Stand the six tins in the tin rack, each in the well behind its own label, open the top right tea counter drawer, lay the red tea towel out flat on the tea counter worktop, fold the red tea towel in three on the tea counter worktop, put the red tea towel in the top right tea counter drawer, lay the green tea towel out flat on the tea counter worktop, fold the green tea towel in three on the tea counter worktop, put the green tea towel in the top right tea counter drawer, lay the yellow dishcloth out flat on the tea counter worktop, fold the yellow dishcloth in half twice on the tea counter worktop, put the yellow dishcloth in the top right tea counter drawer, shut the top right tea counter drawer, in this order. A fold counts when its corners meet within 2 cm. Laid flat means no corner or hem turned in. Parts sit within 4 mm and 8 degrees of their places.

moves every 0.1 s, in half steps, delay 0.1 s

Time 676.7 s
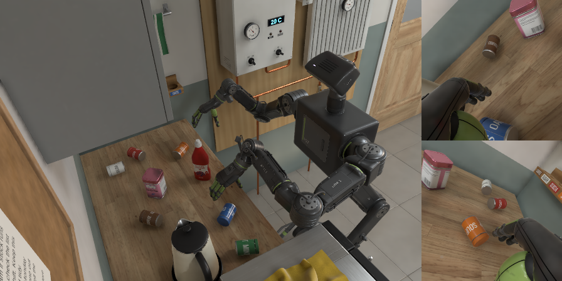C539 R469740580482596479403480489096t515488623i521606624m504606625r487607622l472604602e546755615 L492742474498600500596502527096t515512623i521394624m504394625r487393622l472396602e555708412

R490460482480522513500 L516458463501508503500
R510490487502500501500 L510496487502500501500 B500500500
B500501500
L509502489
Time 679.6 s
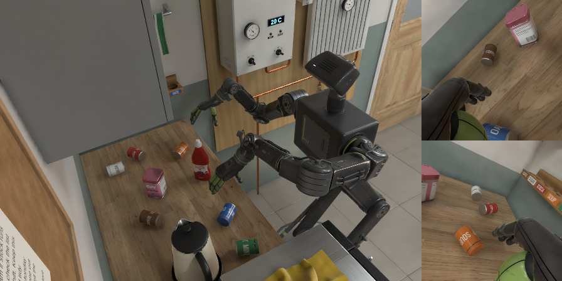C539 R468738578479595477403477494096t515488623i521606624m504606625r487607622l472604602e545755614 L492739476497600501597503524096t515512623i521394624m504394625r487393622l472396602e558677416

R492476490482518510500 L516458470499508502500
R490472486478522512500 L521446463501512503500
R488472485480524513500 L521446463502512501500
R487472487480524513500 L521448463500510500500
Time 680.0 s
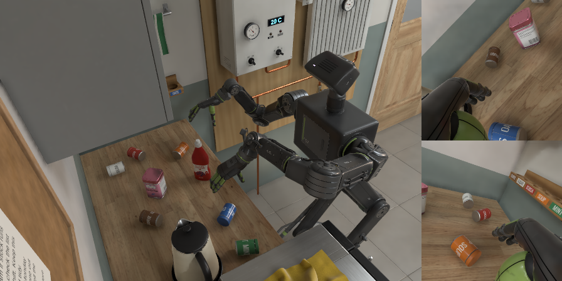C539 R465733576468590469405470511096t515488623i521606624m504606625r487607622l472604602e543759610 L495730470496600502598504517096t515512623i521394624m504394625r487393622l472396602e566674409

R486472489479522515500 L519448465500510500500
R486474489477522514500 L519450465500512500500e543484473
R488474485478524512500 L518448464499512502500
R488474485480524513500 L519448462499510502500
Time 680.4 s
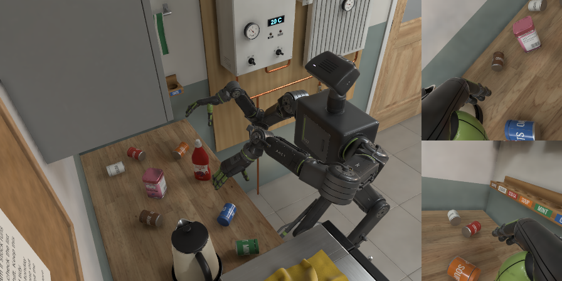C539 R461727574453580462412464532096t515488623i521606624m504606625r487607622l472604602e541762604 L498720463496600502599504509096t515512623i521394624m504394625r487393622l472396602e575671403

R488472485480524513500 L521448463500510500500
R488474485480522513500 L521448463500510500500
R487474487480522513500 L518448464500510500500
R485474486479524515500 L518450464500510500500
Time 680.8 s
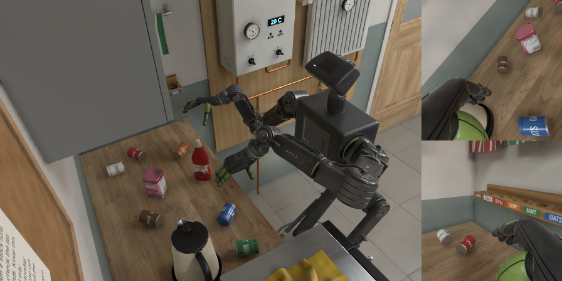C539 R457722571439569460423462552096t515488623i521606624m504606625r487607622l472604602e537765597 L502709455495600502600505502096t515512623i521394624m504394625r487393622l472396602e582670398

R486474484477524514500 L519450465499512502500
R486476484478524512500 L521448463499512502500
R486474484480524513500 L521448463500510500500
R486474484480522513500 L519448465500510500500e527494491
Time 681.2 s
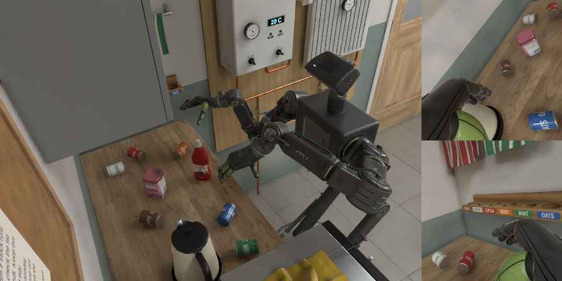C539 R453716568426555462438466571096t515488623i521606624m504606625r487607622l472604602e532767586 L506698447495600502600505493096t515512623i521394624m504394625r487393622l472396602e589671395

R486474484480522513500 L519448465500510500500e526494493
R487474487478524512500 L519448465500510500500e520496494
R485476486478524512500 L519450465499512502500e518498494
R483474485480524513500 L519448465499512502500
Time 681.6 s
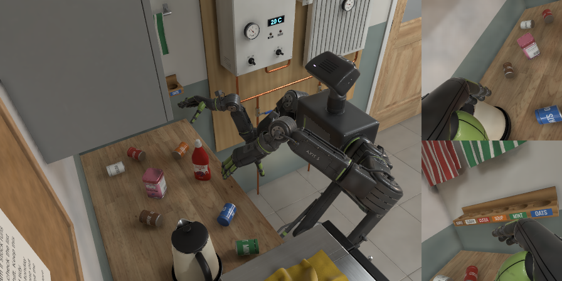C539 R449710565415542468455473585096t515488623i521606624m504606625r487607622l472604602e528767575 L509687440495600502599506485096t515512623i521394624m504394625r487393622l472396602e594669393

R486474484480522513500 L519450465500510500500
R486474484479522515500 L518448467500510500500
R485476486479524515500 L518448467500510500500
R483474485478524512500e480484450 L518448467499510502500
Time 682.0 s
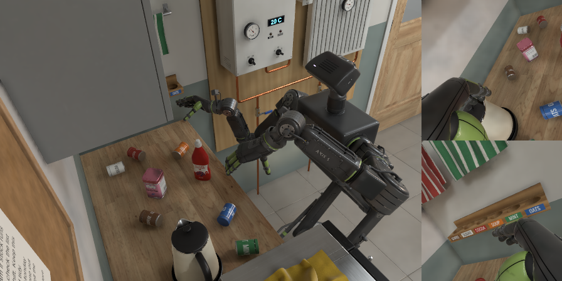C539 R445705562407528478473483595096t515488623i521606624m504606625r487607622l472604602e524765562 L513677432494600502597506477096t515512623i521394624m504394625r487393622l472396602e596669393

R485474483478522512500e473476467 L519450465499510502500
R485474483480522513500e473474479 L519448465500510500500
R487476487481522512500e476474474 L518452471500510500500
R493482493487514509500 L512468484
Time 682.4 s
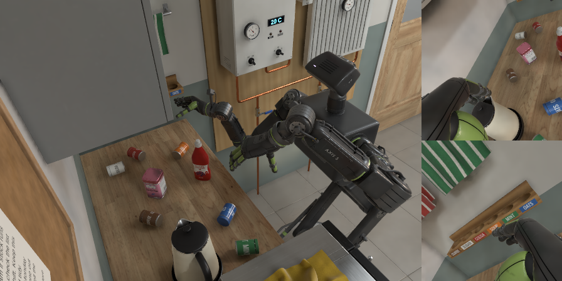C539 R441699558402517491491496599096t515488623i521606624m504606625r487607622l472604602e518760556 L516666424494600503595507470096t515512623i521394624m504394625r487393622l472396602e597666394

R498494499
hold
hold
hold
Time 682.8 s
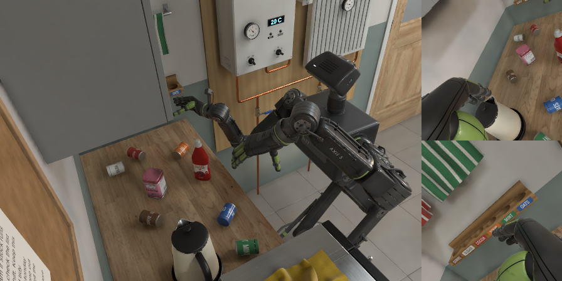C539 R440698558401514495495500600096t515488623i521606624m504606625r487607622l472604602e518759555 L517664422493600503595507468096t515512623i521394624m504394625r487393622l472396602e597666394

hold
R502498504 L502496504
hold
hold
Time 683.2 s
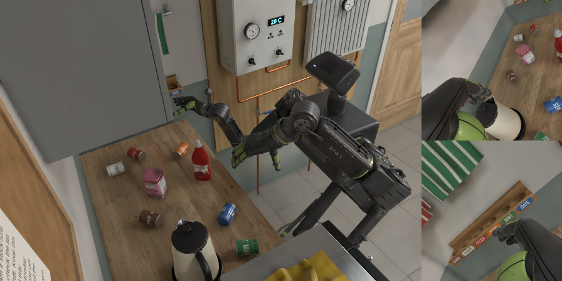C539 R440698558401514495495500600096t515488623i521606624m504606625r487607622l472604602e518759555 L517663423494600503595507468096t515512623i521394624m504394625r487393622l472396602e597666394

R503498502
hold
R502496501
R502486501e498488499 L502488501e502488501
R502472501e498472499 L502472501e502472501
R502460501e500460500 L502458504e500462500
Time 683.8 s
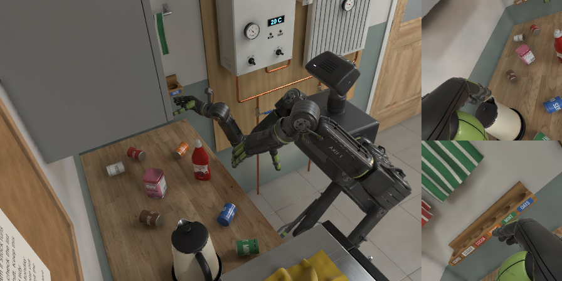C539 R440696558401514495495500600096t515488623i521606624m504606625r487607622l472604602e518756555 L517662423494600503595507468096t515512623i521394624m504394625r487393622l472396602e597663394

R502460504e500460500 L502460504e498462499
R502470504e500470500 L503470502e498472499
Re500488500 L502486501500502500500e498488499
hold
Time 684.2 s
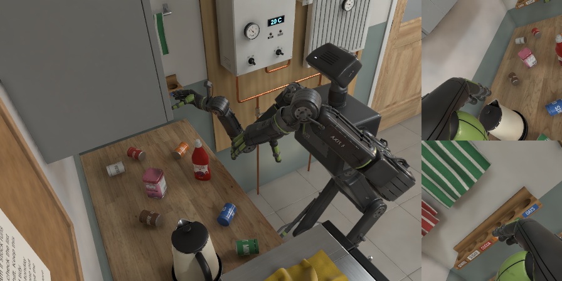C539 R440689558401514495495500600096t515488623i521606624m504606625r487607622l472604602e518750555 L517655423494600503595507468096t515512623i521394624m504394625r487393622l472396602e597657394

L503498502
R502496501
hold
hold
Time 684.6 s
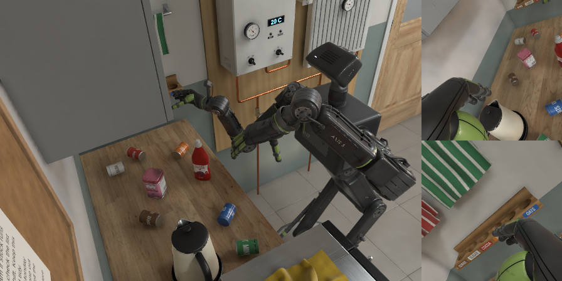C539 R440689558401514495495500600096t515488623i521606624m504606625r487607622l472604602e518751555 L517655423494600503594507467096t515512623i521394624m504394625r487393622l472396602e597657394

R502500501501500498500
R497502501503498495500
R491504499508496491500
R487508499513494487500
R483512497516492482500
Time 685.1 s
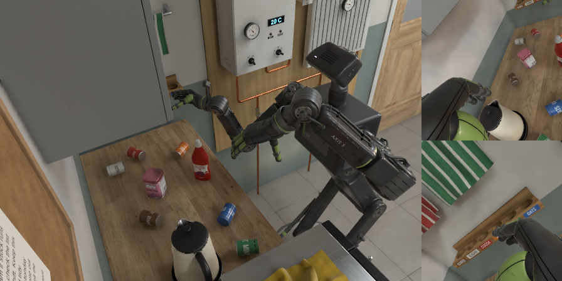C539 R439690558402519494493496600096t515488623i521606624m504606625r487607622l472604602e517750556 L517655423494600503594507467096t515512623i521394624m504394625r487393622l472396602e597657394

R479516496519490477500
R474520496524488473500e491490504
R474524496529486469500e491490504
R473528495533482466500e489488510
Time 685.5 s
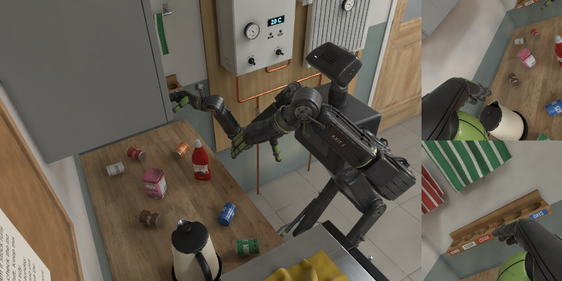C539 R434695556408538491483482597096t515488623i521606624m504606625r487607622l472604602e515747557 L517655423494600503594507467096t515512623i521394624m504394625r487393622l472396602e597657394

R471532498535480463500e487484513
R471534501536476461500e486482515
R473536502538472458500e486482515
R476538504541470457500e483480515
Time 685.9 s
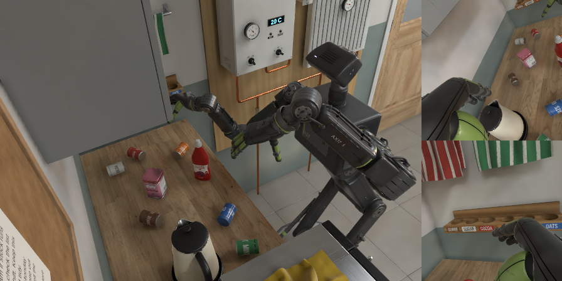C539 R428704556425565491460465585096t515488623i521606624m504606625r487607622l472604602e512744560 L517655423494600503594507467096t515512623i521394624m504394625r487393622l472396602e597657394

R479538508544466457500e484480518
R480538509544462457500e484478518
R484536511541460457500e484474518
R489536514541456457500e486476519
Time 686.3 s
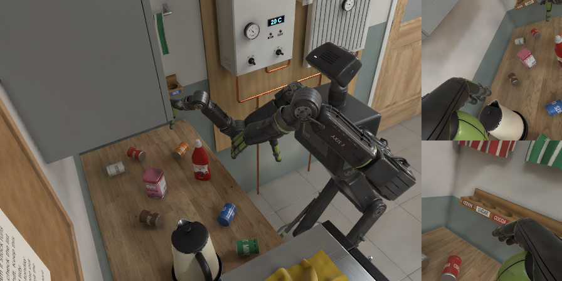C539 R424714558452588500429461558096t515488623i521606624m504606625r487607622l472604602e509739564 L517655423494600503594507467096t515512623i521394624m504394625r487393622l472396602e597657394

R491532518540452459500e486474519
R493530522539448461500e486474519
R495526523537444464500e487474520
R497522524535442467500e489474521
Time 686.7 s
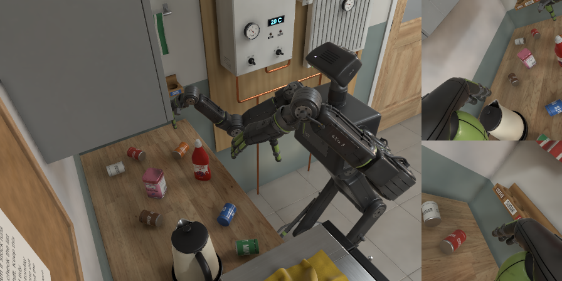C539 R422722562479597515404476517096t515488623i521606624m504606625r487607622l472604602e506734569 L517655423494600503594507467096t515512623i521394624m504394625r487393622l472396602e597657394

R500518526531442470500e491474522
R502514527528442475500e490474520
R501512524524440477500e492476516
R501508524521440482500e493476519
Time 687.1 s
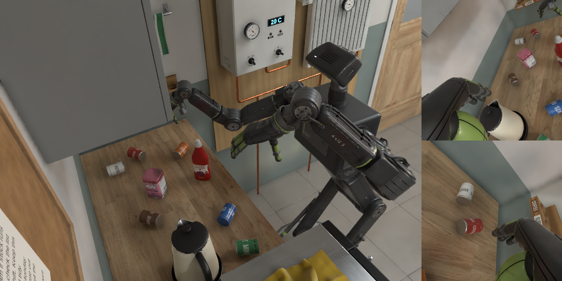C539 R422726568490595530404499471096t515488623i521606624m504606625r487607622l472604602e504728573 L517655423494600503594507467096t515512623i521394624m504394625r487393622l472396602e597657394

R502506523517440487500e492476521
R502502523515442491500e493476522
R502500520511444493500e494476517
R500498519509448496500e496478514
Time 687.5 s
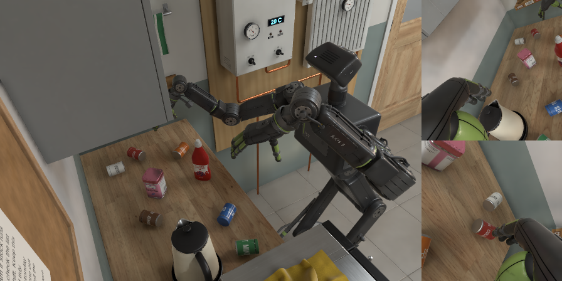C539 R422728573485592537426514434096t515488623i521606624m504606625r487607622l472604602e503723578 L517655423494600503594507467096t515512623i521394624m504394625r487393622l472396602e597657394

R501496517507450500500e496480514
R500496514506454501500
R500496512503460502500
R501494510502464504500
